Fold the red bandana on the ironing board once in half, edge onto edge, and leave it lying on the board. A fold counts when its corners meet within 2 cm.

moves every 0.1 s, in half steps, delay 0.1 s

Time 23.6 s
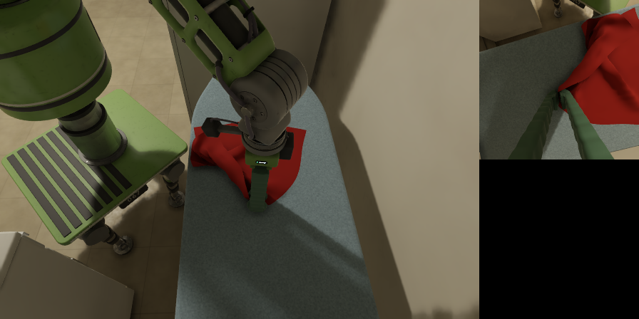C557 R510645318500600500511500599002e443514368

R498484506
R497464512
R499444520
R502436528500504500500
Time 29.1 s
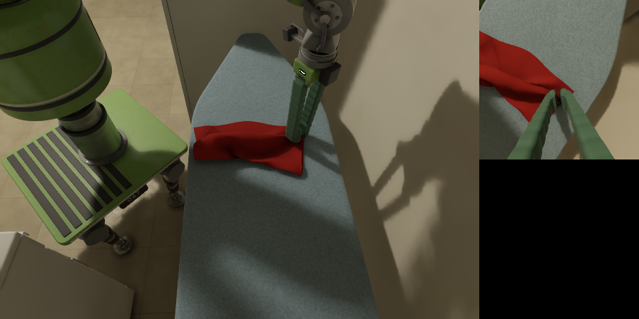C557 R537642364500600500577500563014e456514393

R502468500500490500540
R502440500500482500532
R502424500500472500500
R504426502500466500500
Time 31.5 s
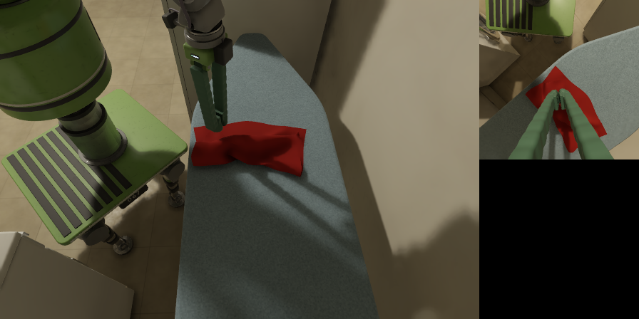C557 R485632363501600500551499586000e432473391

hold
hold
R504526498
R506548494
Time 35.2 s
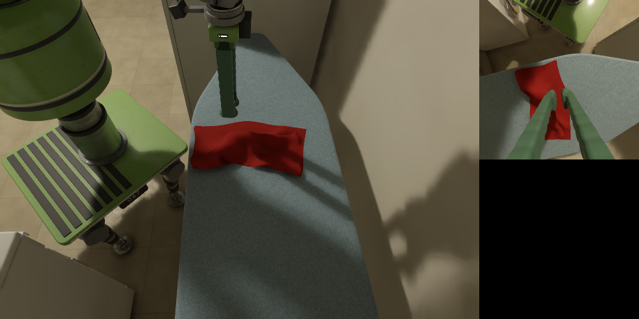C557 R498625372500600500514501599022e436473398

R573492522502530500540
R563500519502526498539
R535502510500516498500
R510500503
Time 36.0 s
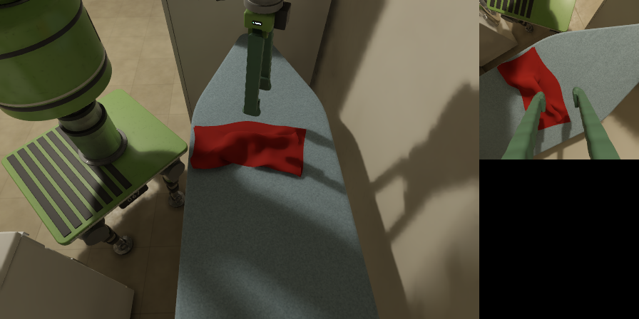C557 R513624376500600500530500595070e442480400

R562524495500474500460
R560526491500474500500
R555528489500474498500
R553534487500474496460
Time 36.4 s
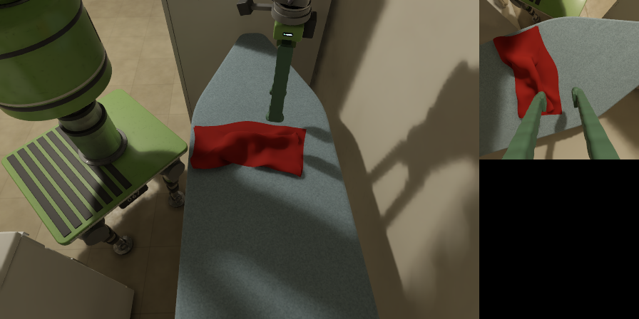C557 R524629375499600500513500599062e448490399

R549540483500474498460
R541544478500474498460
R526546471500484496460
R514546467
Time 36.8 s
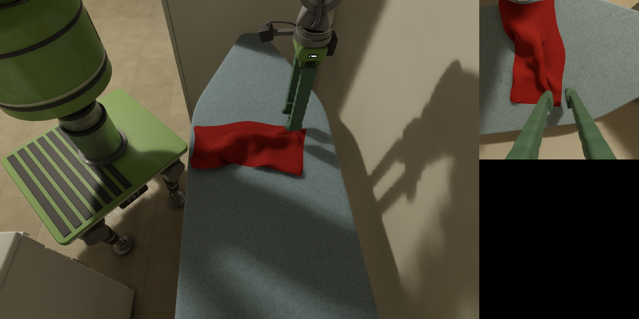C557 R534639370499600501493499600022e456508396

R506536472
R505526480498500498500
R503512490
hold
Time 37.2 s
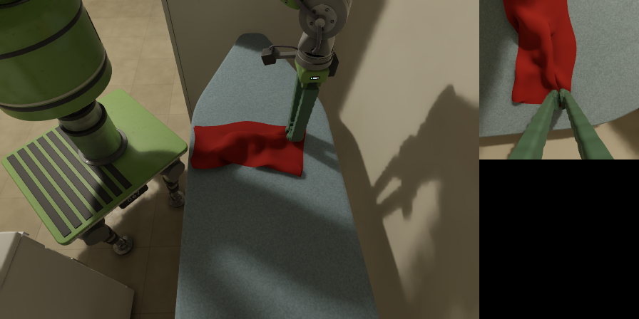C557 R535645365500600500493500600000e457514394

hold
hold
R506502506
R513502509
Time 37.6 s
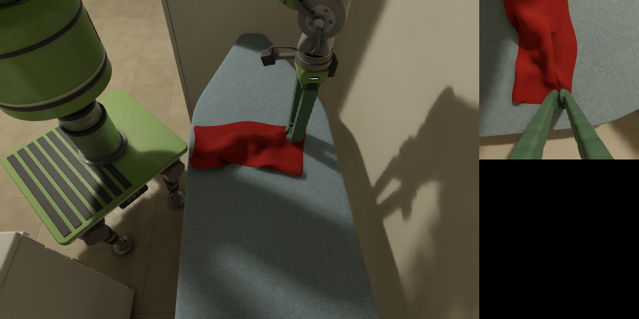C557 R536645366500600500493500600000e457514394

R517502513
R517502515
R515502513
R515502511
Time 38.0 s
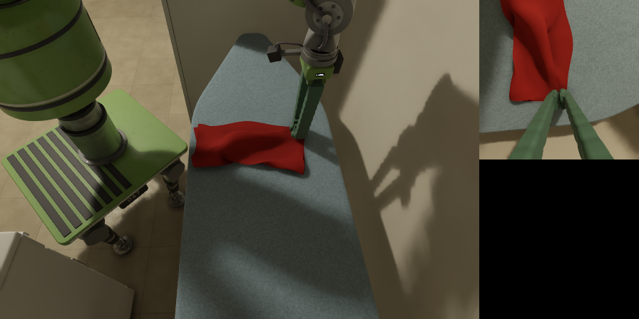C557 R539645368500600500493500600000e458517396

R510502507
hold
R500502502
hold
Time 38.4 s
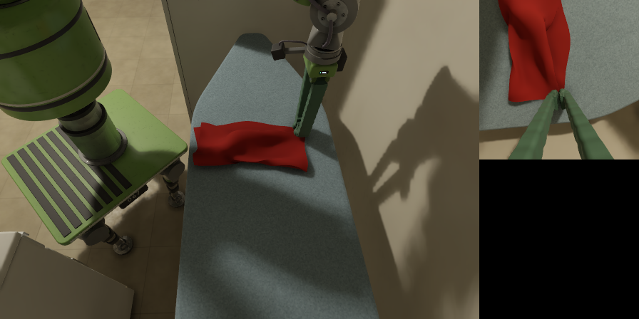C557 R540645369500600500493500600000e459518396

R500498502
R500478502
R496454502500502500540
R488432503500512500540
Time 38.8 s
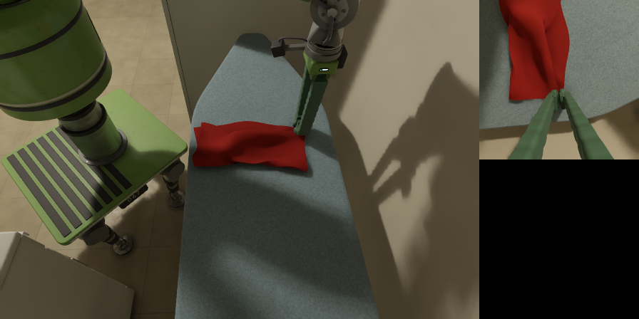C557 R540640370500600500494500600000e458514397

R478424505500520500540
R466430510502524502540
R457442514502524502540
R453462515500520502540
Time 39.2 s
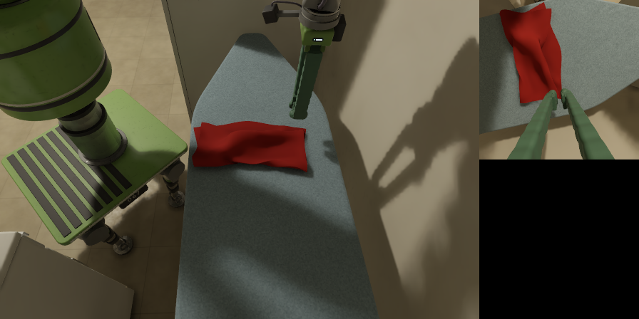C557 R534627371501600500509500600013e453501398

R455480514500516502540
R472494510500510502540
R492498502502504502540
R500500502502500502540
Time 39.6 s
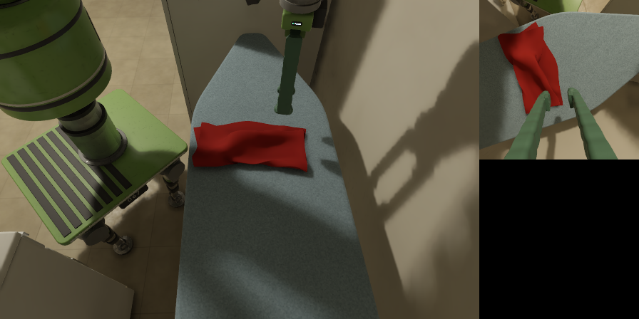C557 R527622374501600500519500598053e448489399

R500502500500498502538
hold
R500500500
hold
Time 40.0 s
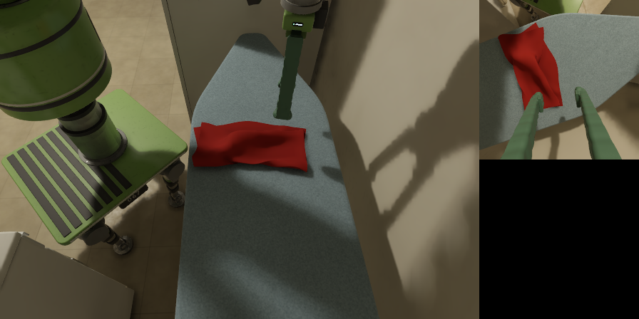C557 R527623374500600500518500598089e448490399

R500502498500498500469
R503514482500488500500
R504528466500476500500
R502538460500472500500
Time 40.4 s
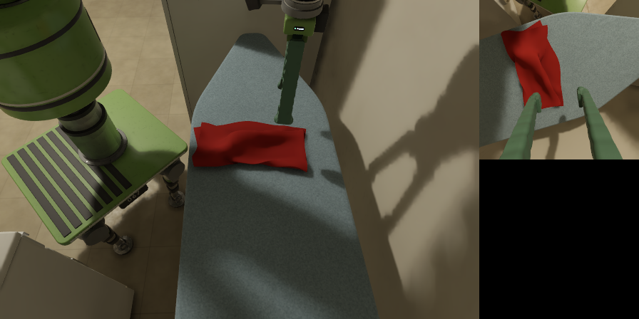C557 R527626370500600500509500600091e449493397

R500544464500470500500
R503550474500472498500
R503552480500478498500
R501550486498486498500
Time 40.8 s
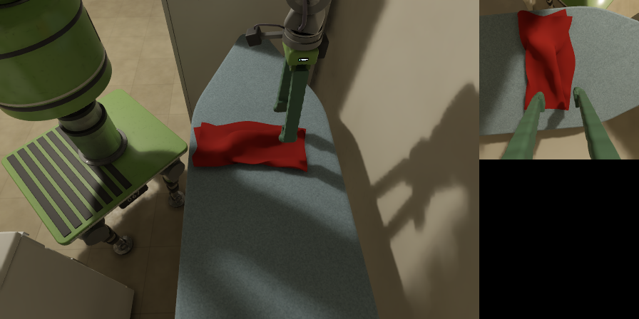C557 R528636364500600501488499599064e452502393

R500546492
R500536498
R500526498
R500512500
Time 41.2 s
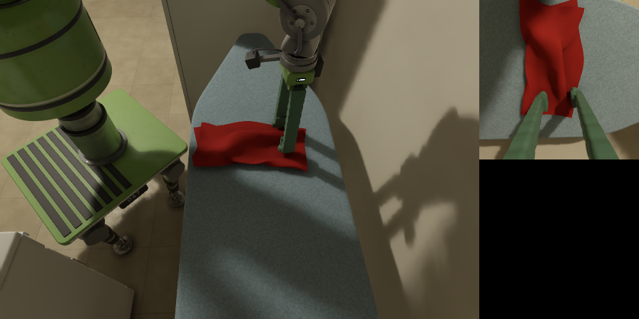C557 R528644362500600500486500599058e454507392

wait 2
R500500500500500500460
R500500500500500500460
R500500500500500500460
hold
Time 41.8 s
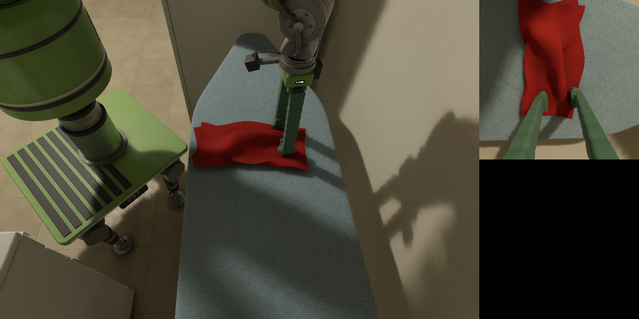C557 R527645363500600500486500599058e454507392

hold
R500500500500500500460
R500500500500500500460
R500500500500500500462
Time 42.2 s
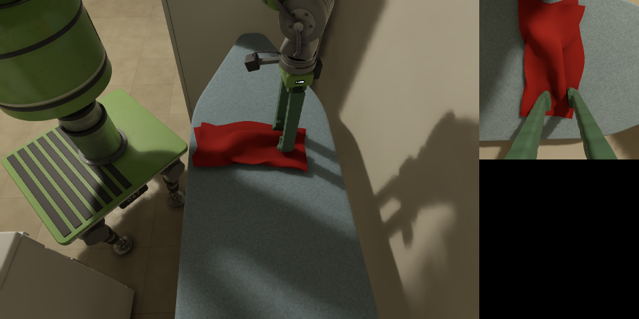C557 R528645363500600500486500599038e454507392

hold
hold
hold
hold
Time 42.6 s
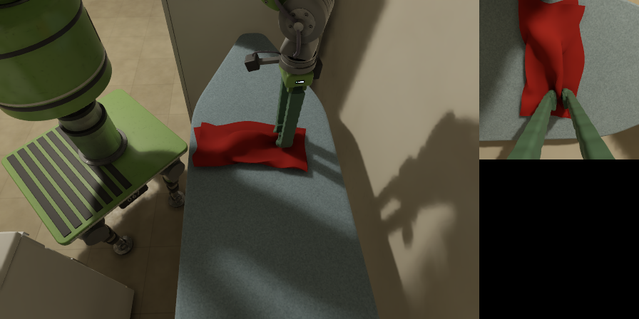C557 R528645363500600500486500599007e454507392

hold
hold
hold
hold
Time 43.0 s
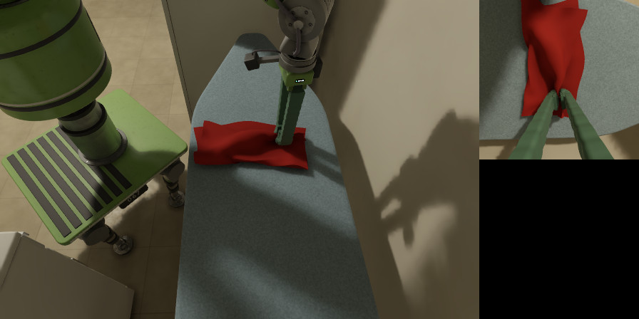C557 R527644362500600500486500599002e453506392

hold
hold
hold
hold
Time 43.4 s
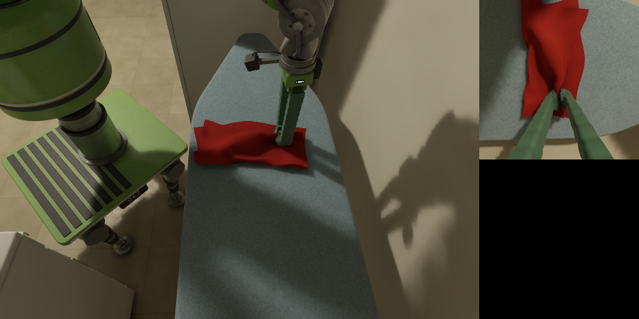C557 R528645363501600500486500599002e453507392

hold
hold
R500488500
R500474502
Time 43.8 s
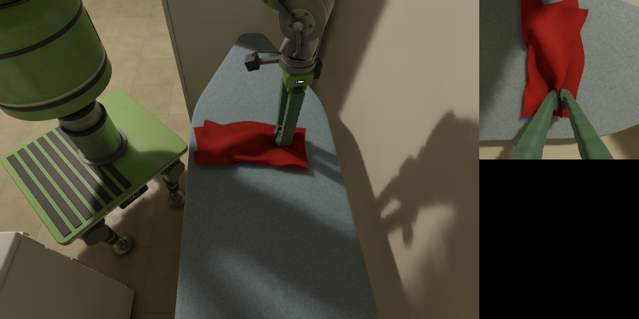C557 R528644363500600500486500599002e453506392

R502466504
R504464506
R505468510
R503472510
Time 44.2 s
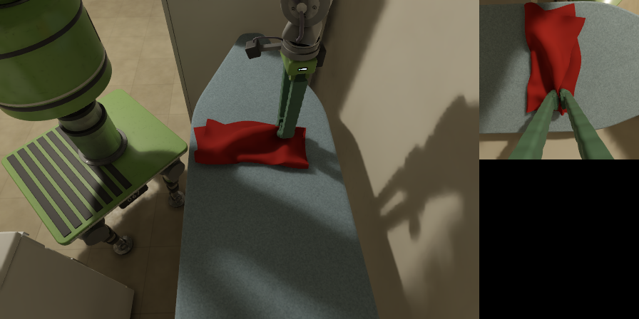C557 R528637364501600500486500599002e452502393

R502484506
R500496502502500502500
hold
hold
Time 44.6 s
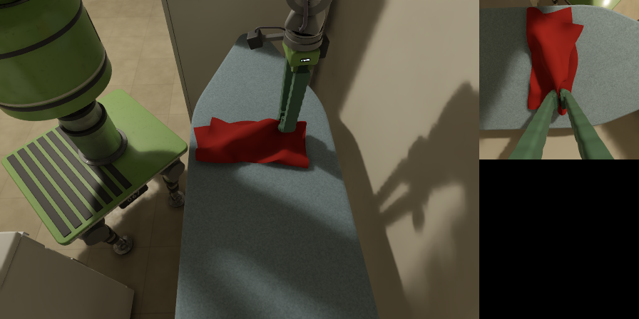C557 R528634365500600500486500599001e452500394

hold
hold
hold
hold
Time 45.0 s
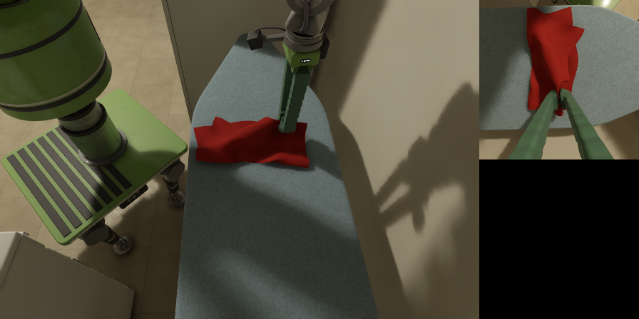C557 R528634365500600500486500599002e452501394

R500500500
hold
hold
hold
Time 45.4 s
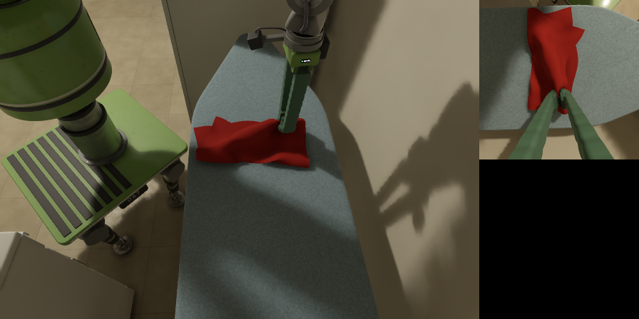C557 R528634365500600500486500599002e452501394

hold
hold
hold
hold
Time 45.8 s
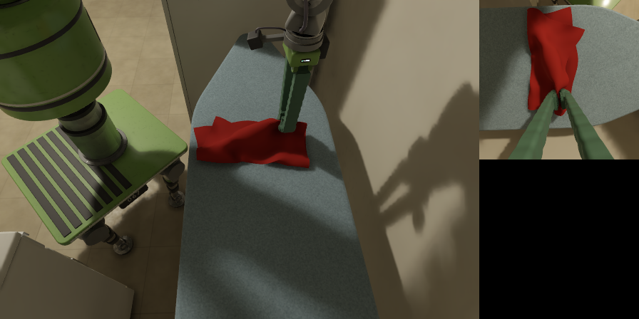C557 R528634365500600500486500599001e452500394

hold
hold
hold
hold
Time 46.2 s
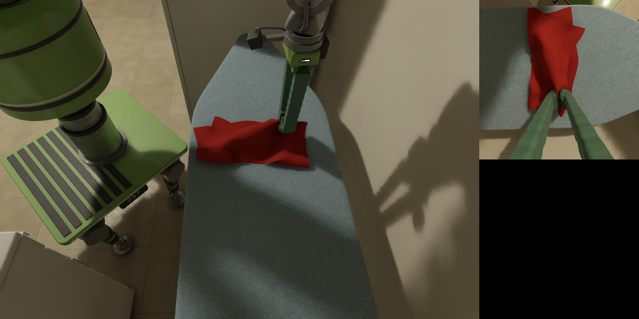C557 R528634365500600500486500599002e452500394

hold
hold
hold
hold
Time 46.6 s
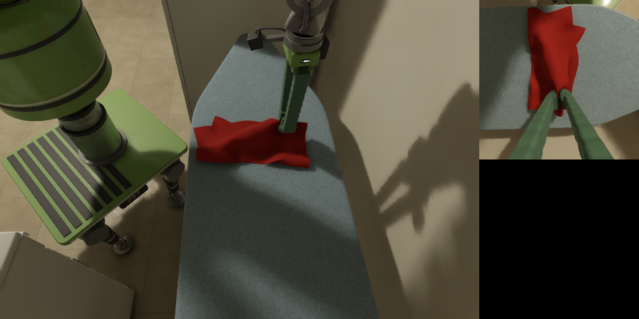C557 R528634365500600500486500599002e452500394

hold
hold
hold
hold
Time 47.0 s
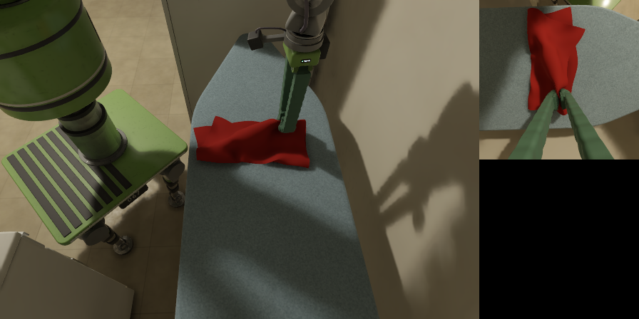C557 R528634365500600500486500599002e452501394

hold
hold
hold
hold
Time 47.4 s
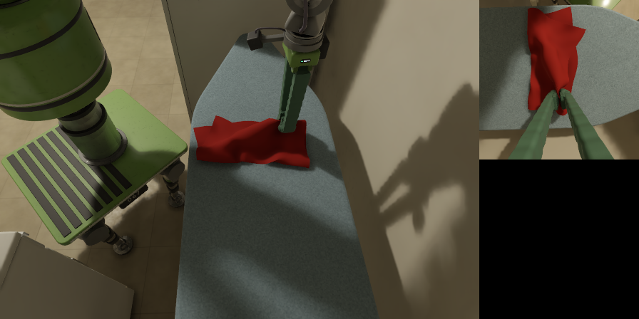C557 R528634365500600500486500599002e452500394

hold
hold
R500510494
R499520486500496500500
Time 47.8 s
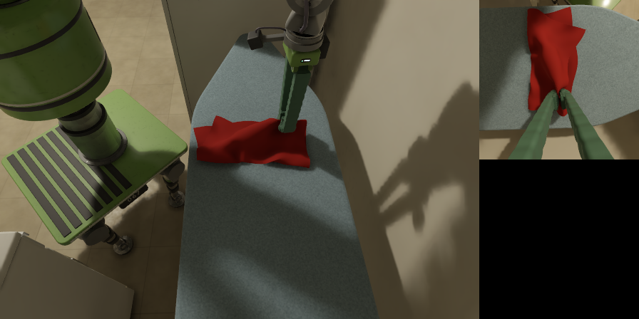C557 R528634365500600500486500599002e452501394

R501524482502494500500
R501522482502494500500
R501522482500494498500
R501518480498494498500
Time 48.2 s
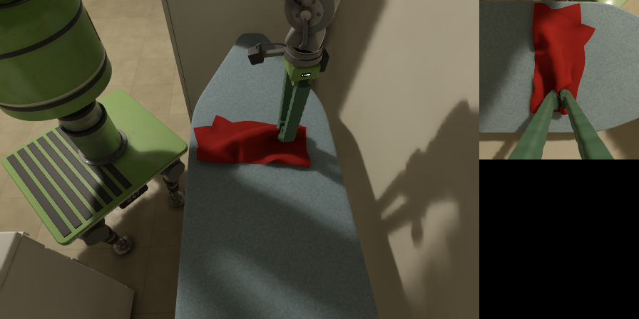C557 R528640360500600501481499598002e453506391

R501514476498496500500
R501514476498496500500
R501512476500494498500
R501508476500494498500
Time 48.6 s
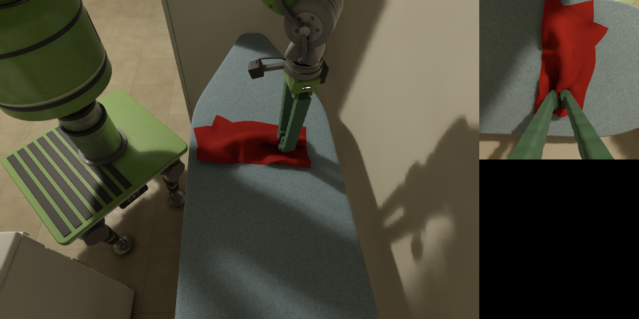C557 R529643355500600500478500597002e453510388

R499506484
hold
R500502500
hold
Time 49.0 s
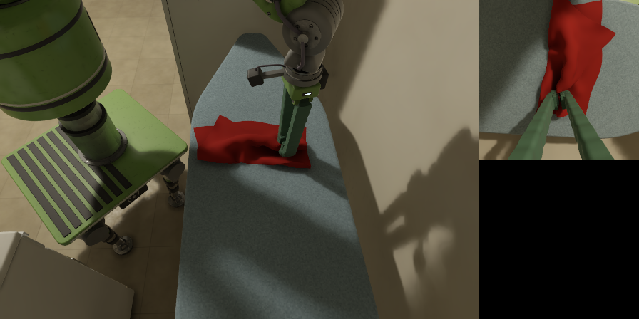C557 R529643353500600500476500597002e453511387

hold
hold
R500504500500500502514
R500506500500500502528
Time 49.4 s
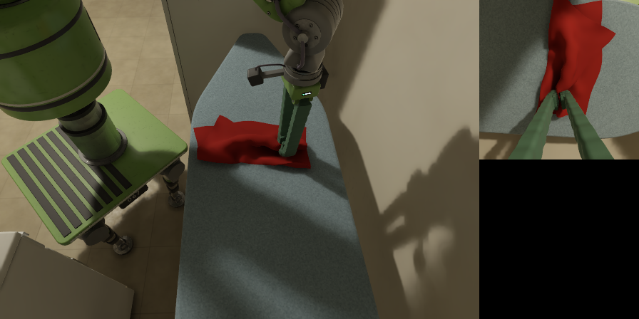C557 R529643353500600500476500597002e453511387

hold
R500506500498500500540
hold
hold
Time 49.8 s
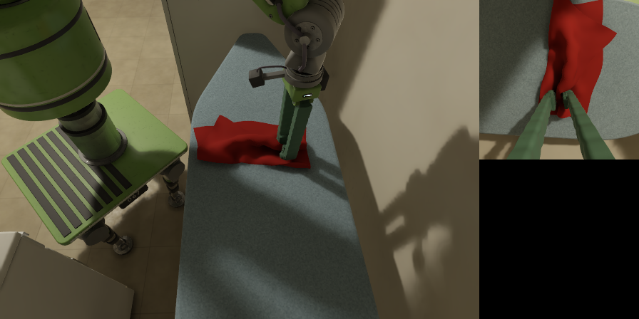C557 R529644353500600500476500597025e453512387

R500500500
hold
hold
R500500500500500500515
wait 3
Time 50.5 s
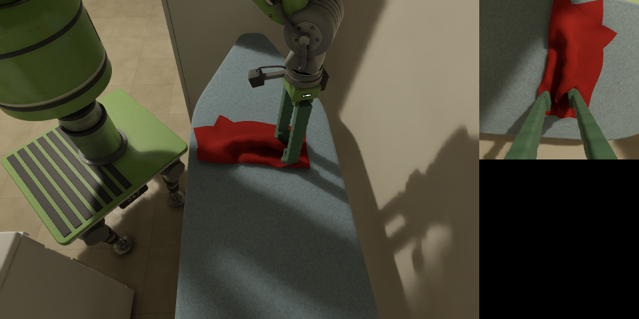C557 R528644353500600500476500597043e453512387

hold
hold
hold
hold
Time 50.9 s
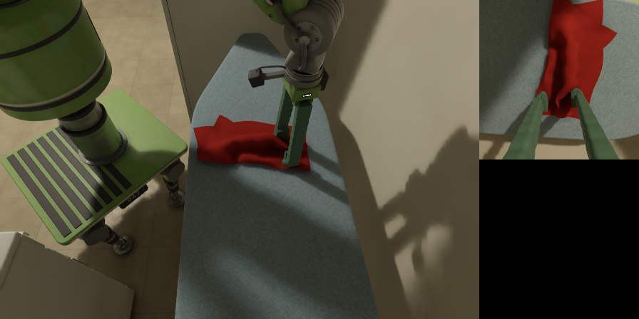C557 R528644353500600500476500597058e453512387

hold
hold
R500502500500500500513
R500502500500500500526
R500502500
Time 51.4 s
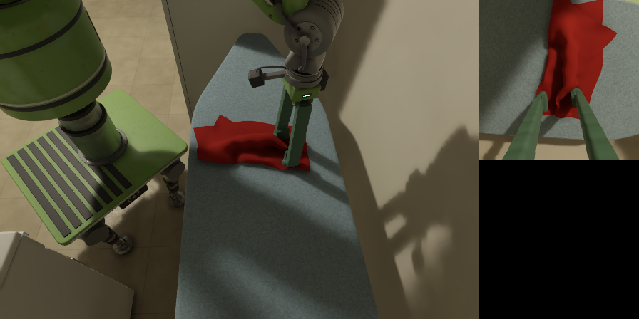C557 R528645353500600500476500597058e453512387

R500502500
hold
hold
hold
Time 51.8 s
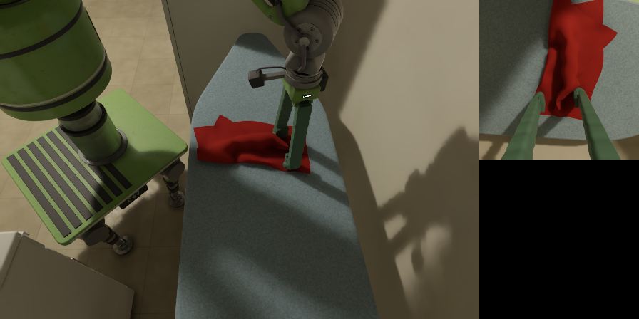C557 R528645353500600500476500597082e453512387

hold
hold
R500500500500500500514
hold
R500502500
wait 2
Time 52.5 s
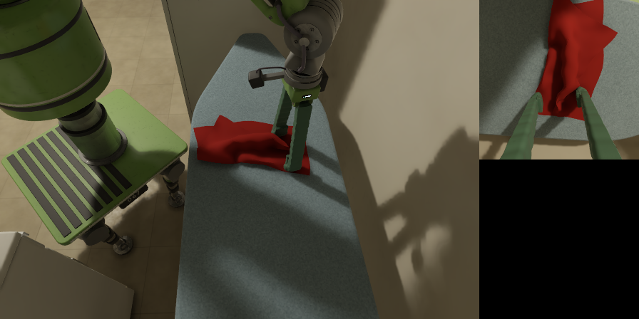C557 R528645353500600500476500597084e453512387

hold
hold
hold
hold
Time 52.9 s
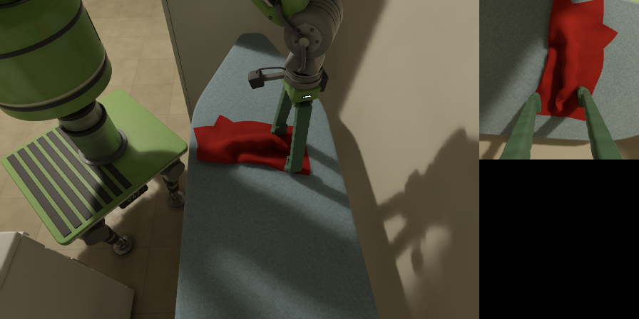C557 R528645353500600500476500597097e453512387

hold
hold
hold
R500502500
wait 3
